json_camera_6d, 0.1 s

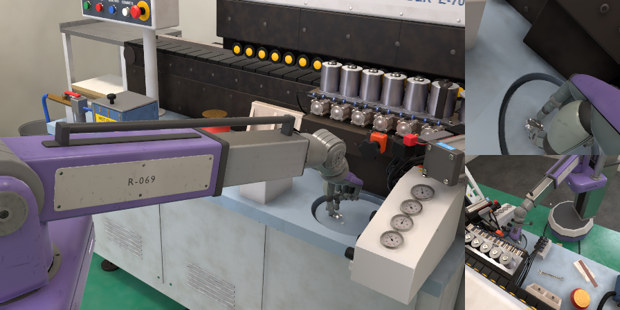R 250 130 1231, -2 91 42, 62 -31 72, 0, tips 15 33 122, 16 63 122, 6 33 77, -8 29 70, -17 31 62. Camera 669, 2 -91 -41
{"arm": {"position": [0.250, 0.130, 1.231], "rotation": [-0.782, -0.274, 0.560, 0.623, -0.313, 0.717], "gripper": 0.000, "thumb": [0.015, 0.033, 0.122], "index": [0.016, 0.063, 0.122], "middle": [0.006, 0.033, 0.077], "ring": [-0.008, 0.029, 0.070], "little": [-0.017, 0.031, 0.062]}}

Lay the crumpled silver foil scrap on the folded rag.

{"arm": {"position": [0.251, 0.110, 1.222], "rotation": [-0.782, -0.273, 0.561, 0.623, -0.314, 0.716], "gripper": 0.014, "thumb": [0.015, 0.022, 0.122], "index": [0.015, 0.073, 0.123], "middle": [0.006, 0.034, 0.080], "ring": [-0.009, 0.031, 0.074], "little": [-0.017, 0.031, 0.067]}}
